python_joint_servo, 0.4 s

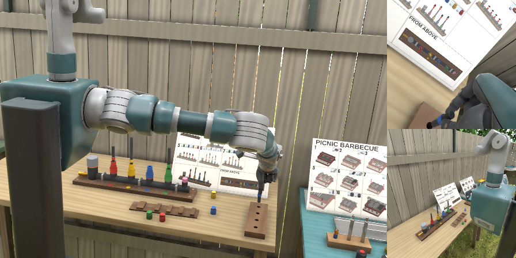R joints 54 84 -82 77 103 -26 -16, 491 -549 94, 0 0 -100, 100 0 0, 0, tips 15 38 124, 16 58 125, 7 44 63, -10 41 57, -22 41 52. Torso joints 818. Base. Camera -869 -568 745, 93 20 -30, 22 -97 5
arm.servo_j([0.941, 1.469, -1.423, 1.350, 1.801, -0.453, -0.279])
arm.gripper.move(0.000)
arm.move_thumb(0.015, 0.038, 0.124)
arm.move_index(0.016, 0.058, 0.125)
arm.move_middle(0.007, 0.044, 0.063)
arm.move_ring(-0.010, 0.041, 0.057)
arm.move_little(-0.022, 0.041, 0.052)
torso.move(0.818)
base.move(0.000, 0.000, 0.000)

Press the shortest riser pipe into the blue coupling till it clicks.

arm.servo_j([0.981, 1.546, -1.390, 1.551, 1.565, -0.508, 0.000])
arm.move_thumb(0.019, 0.065, 0.110)
arm.move_index(0.022, 0.031, 0.112)
arm.move_middle(0.007, 0.045, 0.062)
arm.move_ring(-0.010, 0.042, 0.056)
arm.move_little(-0.021, 0.042, 0.051)
